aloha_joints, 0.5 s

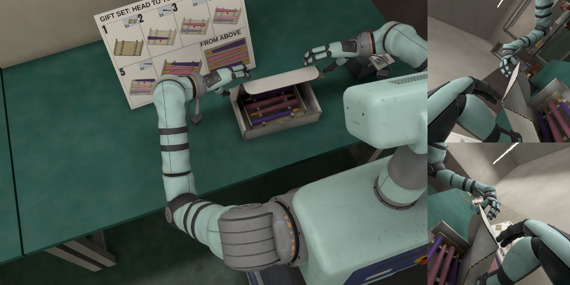R joints 30 50 -22 112 114 -53 -31, 466 -114 171, 22 53 -82, 23 79 57, 60, tips 12 3 105, 17 75 106, 4 75 106. L joints 32 23 0 101 117 -95 -24, 484 109 173, 14 -56 -82, -11 81 -58, 60, tips 13 -3 104, 18 -76 105, 4 -76 105. Torso joints 250. Base. Camera -75 312 1065, 42 -9 -90, -32 -95 -5
[0.554, 0.410, 0.001, 1.757, 2.042, -1.664, -0.422, 0.74, 0.013, -0.003, 0.104, 0.018, -0.076, 0.105, 0.004, -0.076, 0.105, 0.521, 0.877, -0.378, 1.950, 1.986, -0.925, -0.545, 0.74, 0.012, 0.003, 0.105, 0.017, 0.075, 0.106, 0.004, 0.075, 0.106, 0.250, 0.000, 0.000, 0.000]

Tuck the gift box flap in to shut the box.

[0.533, 0.388, 0.004, 1.798, 1.977, -1.624, -0.399, 0.74, 0.013, -0.003, 0.104, 0.018, -0.076, 0.106, 0.003, -0.075, 0.105, 0.497, 0.852, -0.361, 1.959, 1.973, -0.891, -0.564, 0.74, 0.013, 0.003, 0.105, 0.017, 0.075, 0.106, 0.004, 0.076, 0.106, 0.250, 0.000, 0.000, 0.000]
